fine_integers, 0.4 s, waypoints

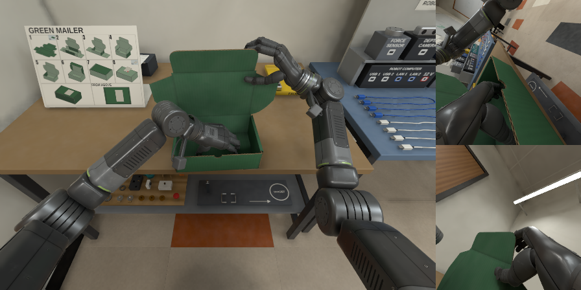R 671 -80 1032, 31 92 -23, 4 23 97, 52, tips 21 14 124, 19 82 125, 4 80 126, -12 80 122, -28 83 109. L 573 2 794, 35 -1 -94, -4 100 -3, 96, tips 15 14 122, 20 -106 124, 4 -106 125, -12 -107 122, -27 -102 104. Base. Head 0 37. Camera 162 -1 1262, 69 0 -73, 0 -100 0
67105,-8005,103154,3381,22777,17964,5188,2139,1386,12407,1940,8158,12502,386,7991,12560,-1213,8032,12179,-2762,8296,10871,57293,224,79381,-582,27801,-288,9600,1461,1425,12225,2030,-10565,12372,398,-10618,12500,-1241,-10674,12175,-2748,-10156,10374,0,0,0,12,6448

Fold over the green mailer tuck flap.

65858,-7388,102479,-92,21607,16018,5118,865,1291,12419,2201,7788,12571,389,7994,12557,-1210,8046,12181,-2756,8311,10868,57195,313,78430,-577,27919,-334,9016,2057,506,12509,2217,-9426,12696,402,-10638,12497,-1236,-10672,12178,-2812,-10409,10186,2,6,7,16,6453
